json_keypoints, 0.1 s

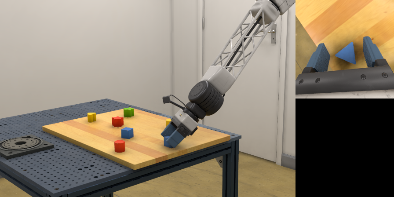R 859 660 50, 67 21 -72, 30 -96 0, 70. Camera 768 2287 562, 10 -97 -22, -100 -10 -2
{"arm": {"points": [778.8, 635.1, 135.5, 845.6, 703.1, 49.7, 872.3, 616.8, 49.7]}}

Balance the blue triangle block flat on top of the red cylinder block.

{"arm": {"points": [778.6, 635.4, 135.5, 851.4, 684.1, 49.7, 866.2, 636.0, 49.7]}}
